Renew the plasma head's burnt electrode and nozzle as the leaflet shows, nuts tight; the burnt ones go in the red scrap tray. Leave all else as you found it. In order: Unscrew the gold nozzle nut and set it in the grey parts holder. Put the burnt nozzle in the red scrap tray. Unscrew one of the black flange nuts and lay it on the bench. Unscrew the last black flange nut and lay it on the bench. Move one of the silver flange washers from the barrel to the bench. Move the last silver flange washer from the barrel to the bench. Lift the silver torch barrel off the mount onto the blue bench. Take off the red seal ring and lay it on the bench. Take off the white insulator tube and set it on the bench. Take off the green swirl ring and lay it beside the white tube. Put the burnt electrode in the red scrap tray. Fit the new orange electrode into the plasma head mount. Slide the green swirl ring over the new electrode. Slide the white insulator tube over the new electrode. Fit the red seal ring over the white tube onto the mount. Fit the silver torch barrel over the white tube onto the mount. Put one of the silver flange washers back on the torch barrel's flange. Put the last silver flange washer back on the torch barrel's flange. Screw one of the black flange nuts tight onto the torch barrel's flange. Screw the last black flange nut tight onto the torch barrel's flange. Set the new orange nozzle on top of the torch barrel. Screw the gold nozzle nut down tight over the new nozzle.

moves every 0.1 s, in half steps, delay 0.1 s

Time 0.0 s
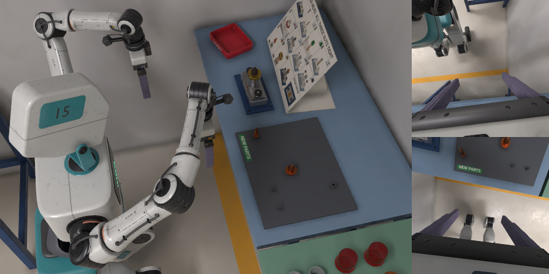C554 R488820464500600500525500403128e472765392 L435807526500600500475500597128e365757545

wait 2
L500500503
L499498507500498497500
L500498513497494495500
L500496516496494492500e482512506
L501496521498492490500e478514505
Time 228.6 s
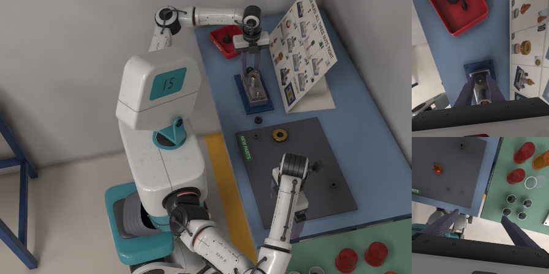C554 R547820403500600500532500405128e524783338 L531846575500600500597500525036e456785581

L500500500500396500500
L497500500500428500500e498490496
L500500500500464500464
L500498500500486500500
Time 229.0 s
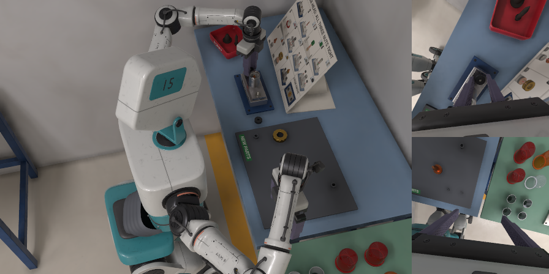C554 R547820403500600500532500405128e524783338 L531846575500600500556500583036e456784580

L500500500
hold
L500500500500508500500
L500500500500546500500
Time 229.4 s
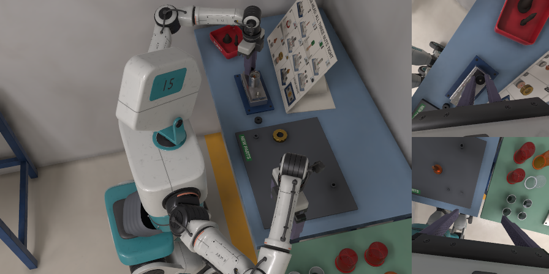C554 R547820403500600500532500405128e524783338 L531846575500600500551500586027e456783580

L500500500500588500500
L500500500500608500500
L500500500500610500500
L500500500500610500500e502502501
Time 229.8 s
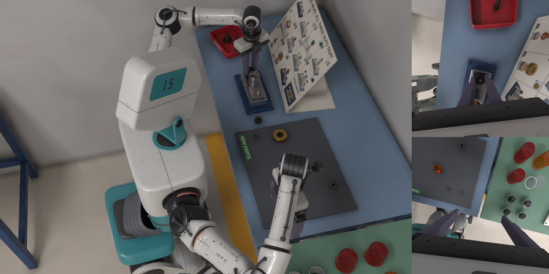C554 R547820403500600500532500405128e524783338 L531846575500600500583500556027e456785581

L500500500500610500500
L500500500500610500500
L500500500500610500500
L500500500500610500500
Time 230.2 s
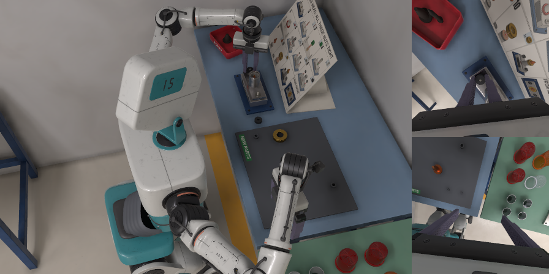C554 R547820403500600500532500405128e524783338 L531846575500600500597500476027e456787581

L500500500500610500500e500502500
L500500500500610500500
L500500500500610500500
L500500500500610500500
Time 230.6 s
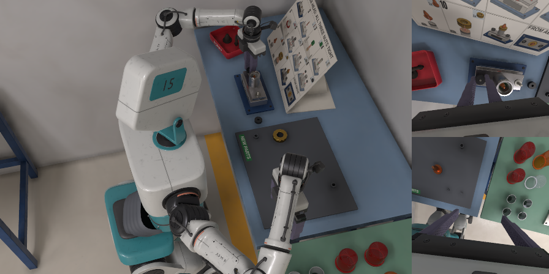C554 R547820403500600500532500405128e524783338 L531846575500600500538500407027e457788582

L500500500500610500500e500500500
L500500500500608500500
L500500500500608500500
L500500500500610500500
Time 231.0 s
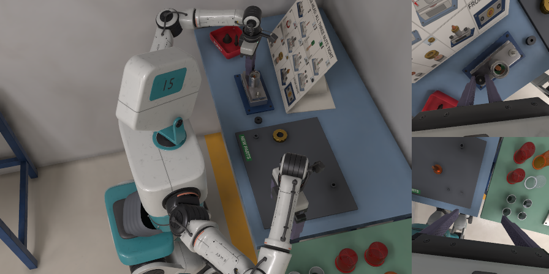C554 R547820403500600500532500405128e524783338 L531846575500600500457500410027e457789582

L500500500500610500500
L500500500500610500500e500500500
L500500500500610500500
L502500501500610500500
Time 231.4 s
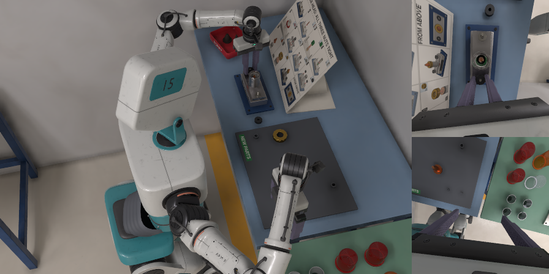C554 R547820403500600500532500405128e524783338 L531846575500600500404500471027e457790582

L502500501500610500500
L502500501500610500500
L502500501500610500500e500502500
L502500501500610500500
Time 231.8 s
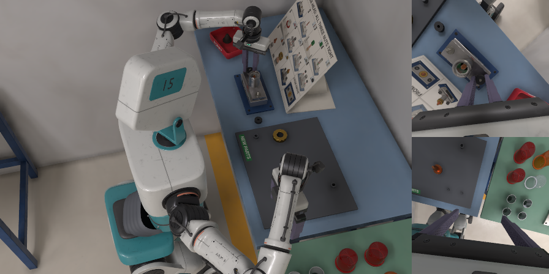C554 R547820403500600500532500405128e524783338 L531846575500600500409500542027e457792583

L502500501500604500500
L502500501500572500500
L502500501500538500510
L502500501500514500509
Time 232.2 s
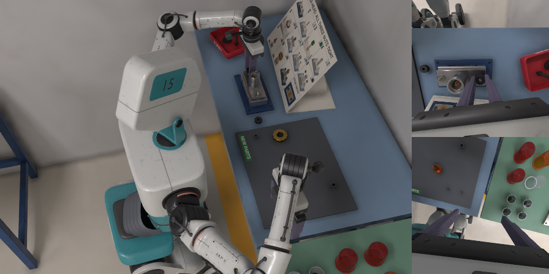C554 R547820403500600500532500405128e524783338 L531846575500600500469500595027e457793583

L502500501500504500500
hold
hold
hold
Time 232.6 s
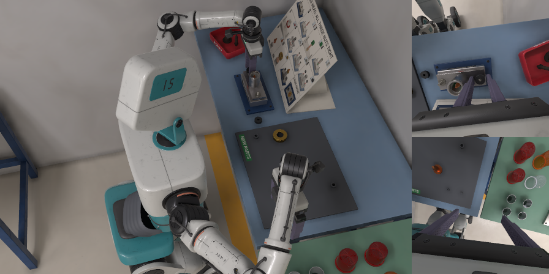C554 R547820403500600500532500405128e524783338 L531846575500600500476500597037e457793583

hold
hold
L500500500500452500500e498492499
L500500500500406500500
L500500500500392500500
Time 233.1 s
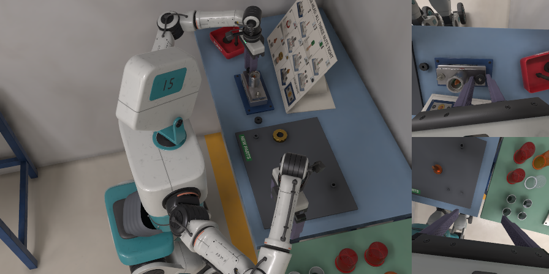C554 R547820403500600500532500405128e524783338 L531846575500600500462500593036e457792583

L500502500500392500500
L500500500500390500500e498492499
L500500500500390500500
L500500500500390500500
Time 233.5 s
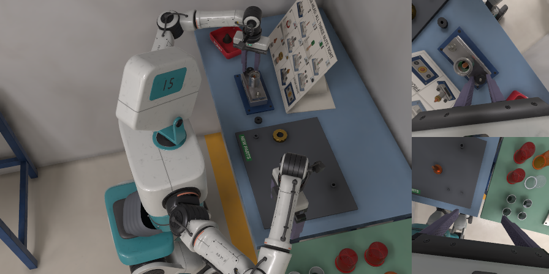C554 R547820403500600500532500405128e524783338 L531847575500600500406500535036e457791582

L498502499500390500500
L498500499500390500500e496494499
L500498500498390499500
L502498501498390499500
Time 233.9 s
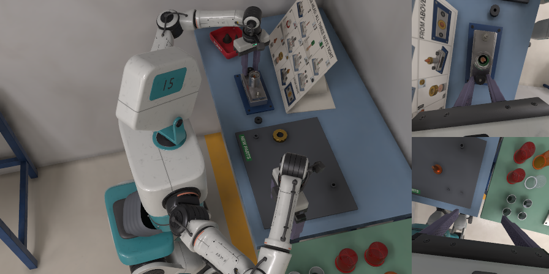C554 R547820403500600500532500405128e524783338 L531847575500600500416500445036e457790582

L500500500500390500500e498492499
L500502500502390501500
L500500500500390500500
L500500500500390500500
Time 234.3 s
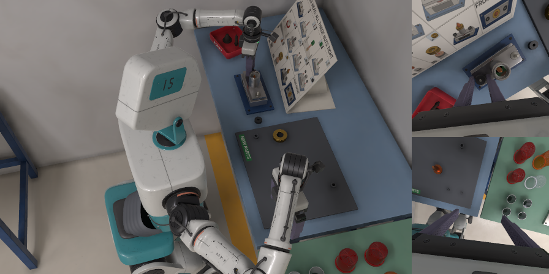C554 R547820403500600500532500405128e524783338 L531846575500600500475500403036e457789582

L500500500500392500500e497490497
L500500500500392500500
L500498500500390500500
L500500500500390500500
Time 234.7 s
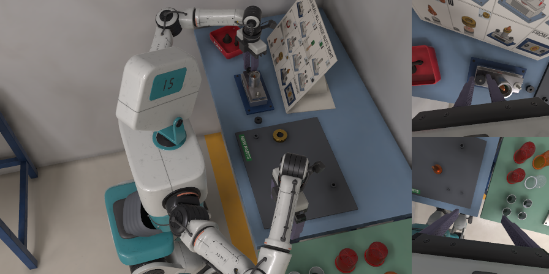C554 R547820403500600500532500405128e524783338 L531847575500600500554500416036e457788582

L500500500502390501500e498488496
L500500500502390501500
L500498500500390500500
L500502500500390500500
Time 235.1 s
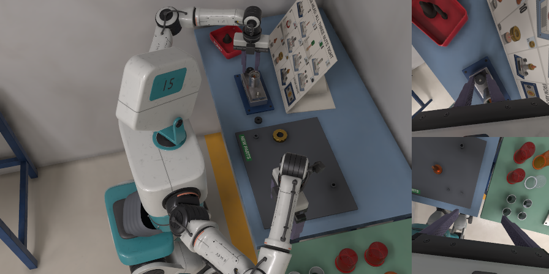C554 R547820403500600500532500405128e524783338 L531846575500600500599500484036e457786581

L500502500500390500500
L500500500500390500500e498488496
L500498500500396500500
L500498500500428500500
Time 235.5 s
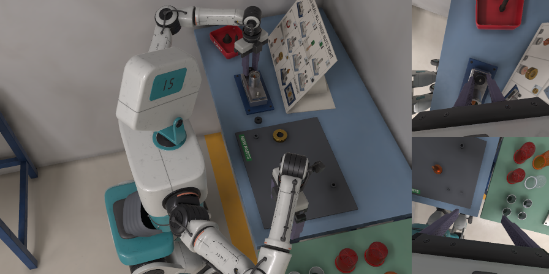C554 R547820403500600500532500405128e524783338 L531847575500600500578500562036e456785581

L500500500500464500464
L500502500500486500500
hold
hold
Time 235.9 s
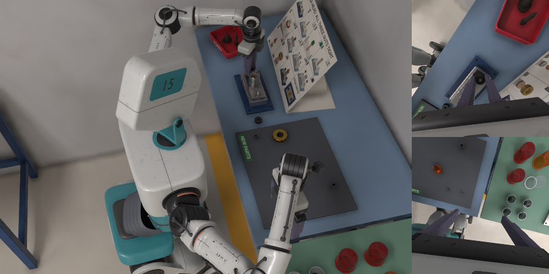C554 R547820403500600500532500405128e524783338 L531846575500600500551500586028e456784580

L500500500500508500500
L500500500500548500500
L500500500500588500500
L500500500500606500500e499502502
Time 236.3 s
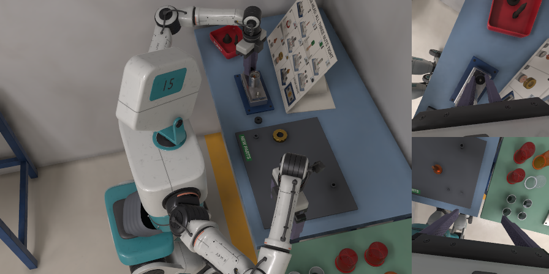C554 R547820403500600500532500405128e524783338 L531846575500600500570500571027e456784581

L500500500500610500500
L500500500500610500500
L500500500500610500500
L500500500500610500500
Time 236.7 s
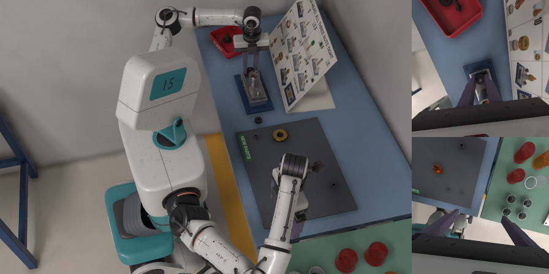C554 R547820403500600500532500405128e524783338 L531847575500600500600500496027e456786581

L500500500500610500500e502506501
L502500501500610500500
L502500501500610500500
L502500501500610500500e500502500
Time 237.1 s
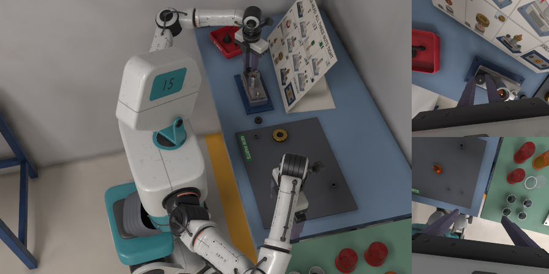C554 R547820403500600500532500405128e524783338 L531847575500600500572500430027e457788582

L502500501500610500500
L502500501500610500500
L500500500500610500500
L500500500500610500500e499502502
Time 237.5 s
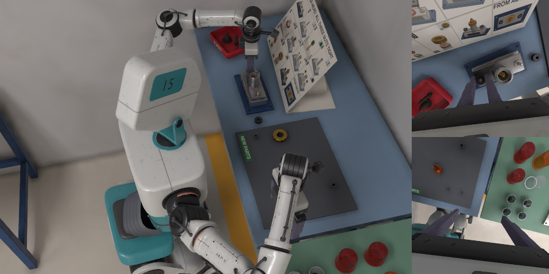C554 R547820403500600500532500405128e524783338 L531847575500600500486500401027e457789582

L500500500500610500500
L500500500500610500500
L500500500500608500500
L500500500500610500500
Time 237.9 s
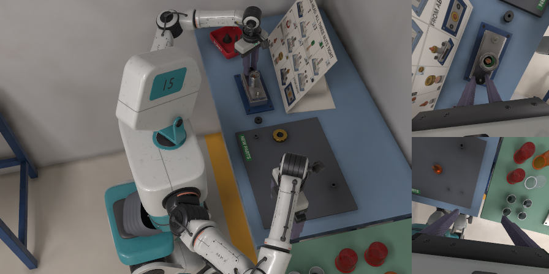C554 R547820403500600500532500405128e524783338 L531847575500600500424500435027e457790582

L500500500500610500500e500500500
L500500500500610500500
L500500500500610500500
L500500500500610500500
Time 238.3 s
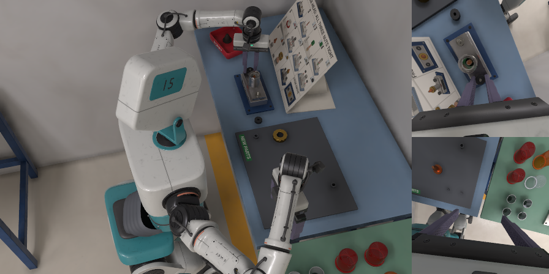C554 R547820403500600500532500405128e524783338 L531847575500600500403500523027e457791582

L500500500500608500500
L500500500500590500500e500500500
L500500500500568500500
L500500500500540500500
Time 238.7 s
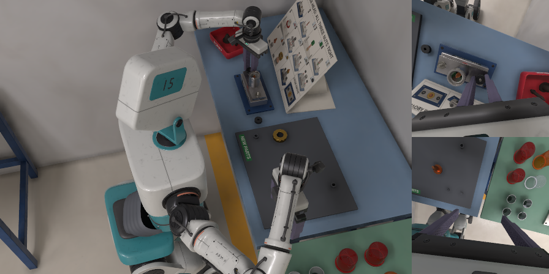C554 R547820403500600500532500405128e524783338 L531847575500600500435500576027e457792583

L500500500500518500500
hold
hold
L498500499500504500510
L498500499500504500509
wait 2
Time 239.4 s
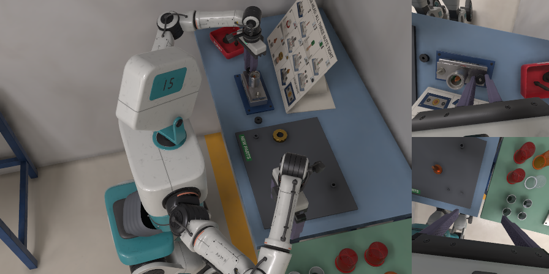C554 R547820403500600500532500405128e524783338 L531847575500600500449500586027e457792583

hold
hold
L502490501
L502472501
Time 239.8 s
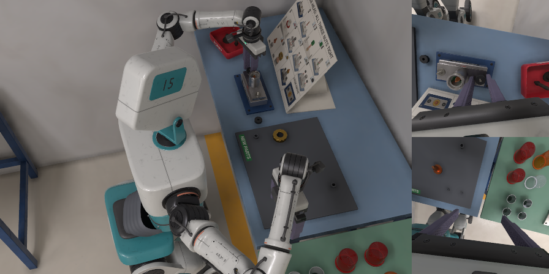C554 R547820403500600500532500405128e524783338 L531847575500600500450500586036e457792583

L501448498500478500500
L499428494500438500500
L502432476500412500500e513462485
L506454448500404500500
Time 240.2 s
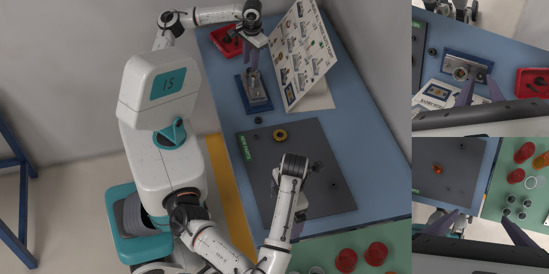C554 R547820403500600500532500405128e524783338 L531836574500600500432500574036e459789581

L508476427499402502500
L509492417499402502500
L509500417500402500500e521476484
L509506417500402500500e520474482
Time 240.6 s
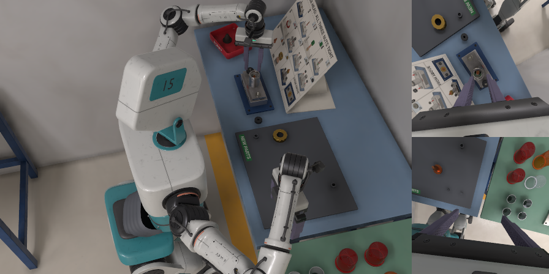C554 R547820403500600500532500405128e524783338 L533830560500600500400500509036e463783578

L507516418498402499500e522478482
L509530422498402499500e524486483
L507542428498402499500e524490483
L506550433497402500500e525492485
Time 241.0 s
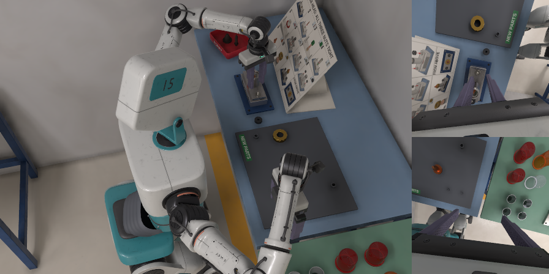C554 R547820403500600500532500405128e524783338 L535833542500600501420501440036e468778574

L507556438498402499500e527494483
L507562441498404499500e528494482
L505560453498412499500
L503554468498424499500
